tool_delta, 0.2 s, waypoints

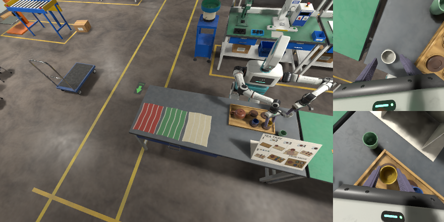R 908 1418 647, 9 93 -36, -96 0 -27, 57. L 1164 1407 771, 0 100 0, -95 0 -32, 84. Base. Camera 2284, -7 85 52, 100 8 0

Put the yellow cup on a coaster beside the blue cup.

R501501501500500500484 L501501508500500500503 B500500500
